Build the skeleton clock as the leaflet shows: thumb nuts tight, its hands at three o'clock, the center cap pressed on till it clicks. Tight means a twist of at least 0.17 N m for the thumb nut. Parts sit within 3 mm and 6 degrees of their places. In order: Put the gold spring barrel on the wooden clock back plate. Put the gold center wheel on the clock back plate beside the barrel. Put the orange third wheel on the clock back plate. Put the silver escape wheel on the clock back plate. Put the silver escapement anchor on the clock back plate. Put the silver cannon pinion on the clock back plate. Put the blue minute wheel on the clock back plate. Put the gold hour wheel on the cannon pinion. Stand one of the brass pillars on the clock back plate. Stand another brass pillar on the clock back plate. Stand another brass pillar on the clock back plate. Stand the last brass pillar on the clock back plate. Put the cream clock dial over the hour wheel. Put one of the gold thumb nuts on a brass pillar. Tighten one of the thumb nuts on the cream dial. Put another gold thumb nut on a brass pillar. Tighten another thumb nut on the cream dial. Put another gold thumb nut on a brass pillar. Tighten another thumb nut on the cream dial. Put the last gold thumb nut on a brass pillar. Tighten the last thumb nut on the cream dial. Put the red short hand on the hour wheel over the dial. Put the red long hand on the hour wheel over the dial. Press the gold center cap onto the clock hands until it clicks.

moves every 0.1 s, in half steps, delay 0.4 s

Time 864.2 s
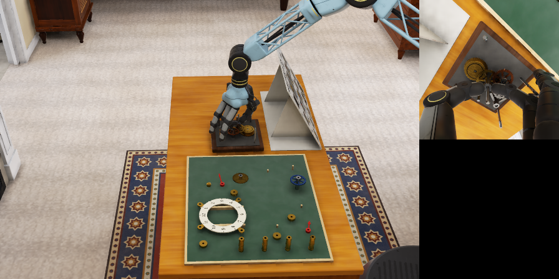C537 R521783644499600498420498440012t500479657i530600674m500515660r470600674e612648631

Rt500496500m500503500
Rt500494500i500508495m500508500r500508495
Rt500496500i500515491r500516490
Rt500499500i500516490r500516490
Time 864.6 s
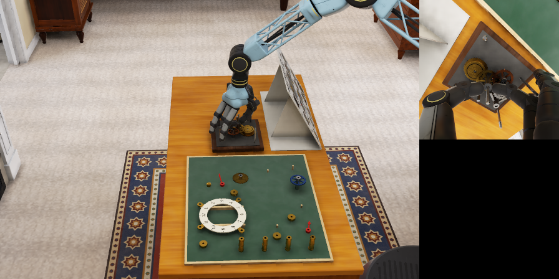C537 R521783644499600498420498440014t500478657i530600674m500516660r470600674e612648631

Ri500513491r500514490
Rt500501501i500511492r500510492
Ri500508494r500507494
Ri500505496
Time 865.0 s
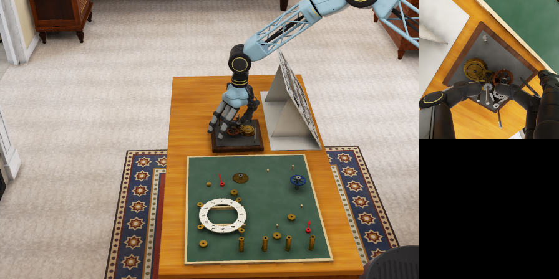C537 R521783644499600498420498440026t500473657i530613666m500523660r470614666e612647631

Rr500502498
hold
Rr500501499
hold
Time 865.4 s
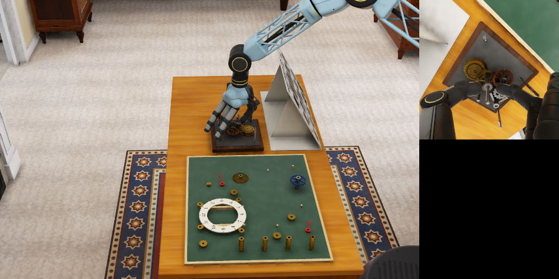C537 R521783644499600498420498440026t500474658i530624657m500523660r470624658e612647631

R498492501
R498472501
R497452502
R497446502
R497446502
R497444502
R498456501
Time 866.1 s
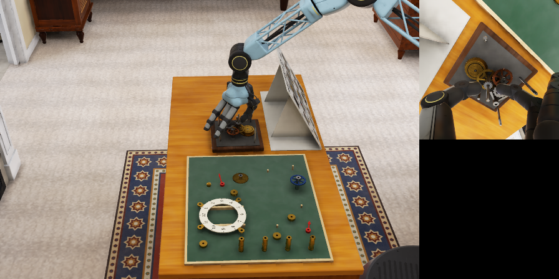C537 R521777644499600498420498440026t500474658i530624657m500523660r470624657e614644630

R497478502
hold
hold
hold
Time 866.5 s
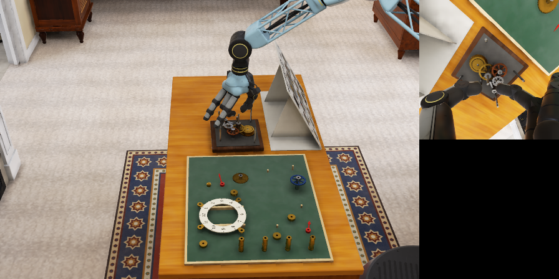C537 R521766644499600498420498440026t500474658i530624657m500523660r470624657e617638629

R510504462500496500500t500499500m500502500
R520506425500494500500e519450477
R526506400500490500500m500501500e519444470
R526506403502490499500t500499500e517448466
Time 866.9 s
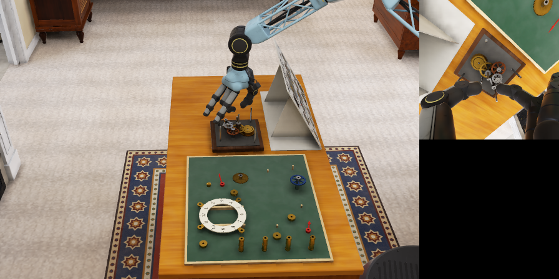C537 R521765644499600498420498440026t500474658i530624657m500523660r470624657e617638629

R525508406500490500500
R527508405500490500500
R528506404500490500500
R529508405499490498500
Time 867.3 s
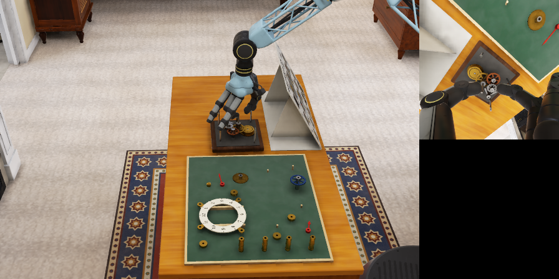C537 R525766630499600498423498436028t500474658i530624657m500525660r470624657e618631623

R538514416499490498500
R550520428499490498500
R559524434499490498500
R559524434497490499500
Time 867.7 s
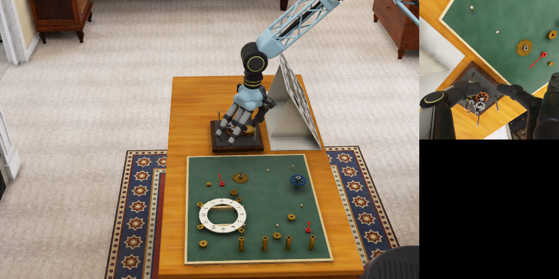C537 R531767611498600499428498431028t500473658i530624657m500525660r470624657e618624615

R556522434498492501500
R555520436500492500500
R555520436499490498500
R557522435499490498500
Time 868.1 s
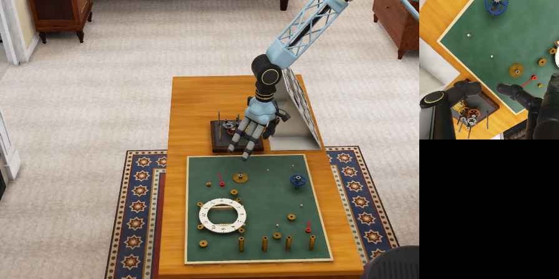C537 R543771594499600498433498426028t500473658i530624657m500525660r470624657e620618610

R558522437499492498500
R558520437500492500500e508474463
R546520449e506480471
R533520466e503486475
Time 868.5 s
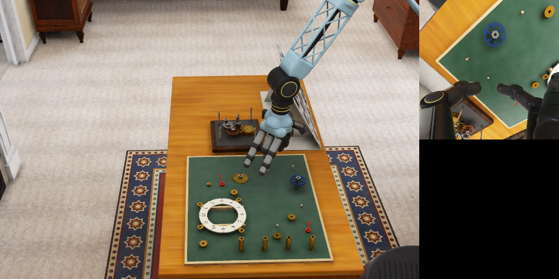C537 R554774583499600498437498422028t500473658i530624657m500525660r470624657e620614603

R522518475e503488475
R522516478e503488475
R514510485e505488481
Re505488490
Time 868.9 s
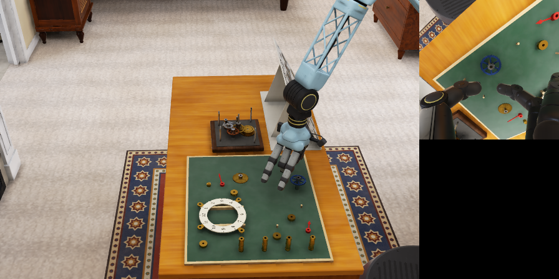C537 R564777572499600498441498419028t500473658i530624657m500525660r470624657e620611597

hold
hold
hold
R497512499
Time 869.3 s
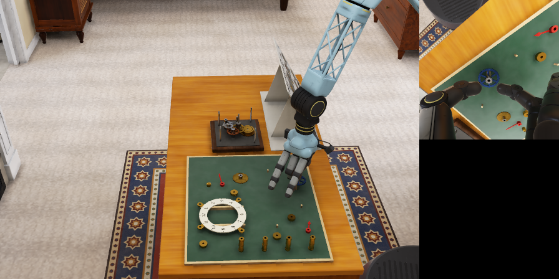C537 R568779568499600498441498419028t500473658i530624657m500525660r470624657e619611594

R497522499
R496530500
R497528502
R499520503
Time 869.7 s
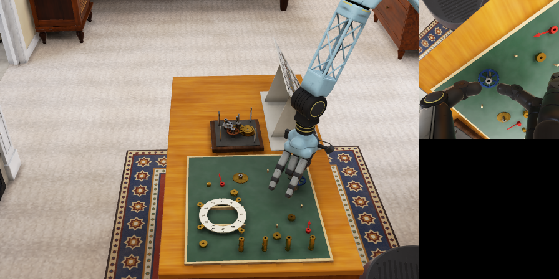C537 R568779568499600498441498419028t500473658i530624657m500525660r470624657e618611594

R499514503
R498510501
R498510501
R498508501
